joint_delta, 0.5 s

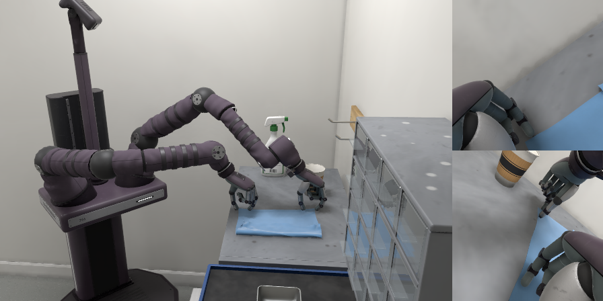R joints -11 81 64 62 86 -56 -150, 571 317 15, 0 1 -100, 71 70 1, 16, tips 15 19 140, 15 65 141, 7 35 79, -9 32 70, -22 32 63. L joints 13 43 -6 77 -61 34 73, 733 503 15, 0 -1 -100, -66 -75 1, 17, tips 15 -18 140, 15 -65 141, 6 -35 80, -9 -33 70, -23 -32 62. Torso joints 505. Camera 1589 -551 726, -74 58 -34, 62 78 -2

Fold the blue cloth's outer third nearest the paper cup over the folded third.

R493506499485502500491490t500507500i500492500m500500500r500500500l500500500 L496496497512499498505489t500492500i500507500m500500500r500500500l500499500
